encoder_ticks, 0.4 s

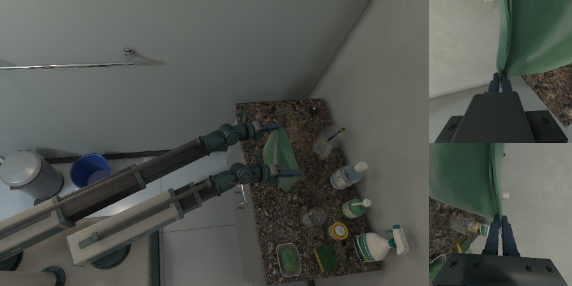R joints 69 47 47 -49 -26 140, 227 -863 1127, 1 -96 -29, 4 -29 96, 6. L joints -67 224 223 26 -19 -119, 435 -834 1127, 24 -93 -29, -4 29 -96, 6. Torso joints 708. Camera -75 -442 2075, 43 -12 -90, -12 -99 7
2838,47,47,1496,1755,3636,6,1283,224,223,2347,1837,692,6,708

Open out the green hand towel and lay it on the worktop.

2856,59,58,1712,1834,3401,5,1293,223,222,2312,1845,752,5,708
